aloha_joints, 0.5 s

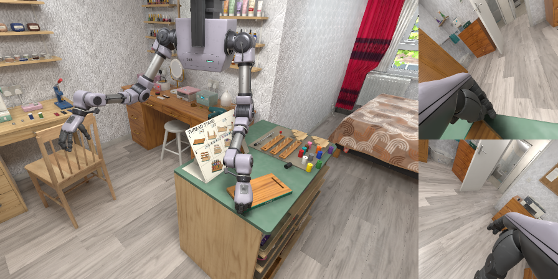R joints 21 22 82 23 -67 -3, 592 -425 960, 0 0 -100, 100 0 0, 96, tips 15 -12 123, 26 105 124, 5 106 125, -16 106 122, -40 102 103. L joints 8 9 63 -3 -35 20, 504 377 755, 0 0 -100, -96 -28 0, 0, tips 10 -58 117, 19 -33 118, 5 -47 67, -12 -42 57, -27 -39 53. Torso joints 734. Base. Camera 1189 512 1510, -81 -33 -49, -39 92 2
[0.142, 0.154, 1.097, -0.057, -0.619, 0.346, 0.00, 0.010, -0.058, 0.117, 0.019, -0.033, 0.118, 0.005, -0.047, 0.067, -0.012, -0.042, 0.057, -0.027, -0.039, 0.053, 0.374, 0.378, 1.431, 0.396, -1.169, -0.056, 1.00, 0.015, -0.012, 0.123, 0.026, 0.105, 0.124, 0.005, 0.106, 0.125, -0.016, 0.106, 0.122, -0.040, 0.102, 0.103, 0.734, 0.000, 0.000, 0.000]

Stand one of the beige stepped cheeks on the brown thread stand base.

[0.095, 0.184, 1.146, -0.036, -0.625, 0.363, 0.00, 0.015, -0.043, 0.125, 0.020, -0.048, 0.126, 0.005, -0.044, 0.067, -0.012, -0.041, 0.060, -0.028, -0.038, 0.054, 0.372, 0.377, 1.433, 0.396, -1.170, -0.055, 1.00, 0.015, -0.012, 0.123, 0.026, 0.105, 0.124, 0.005, 0.106, 0.125, -0.016, 0.106, 0.122, -0.040, 0.102, 0.103, 0.734, 0.000, 0.000, 0.000]
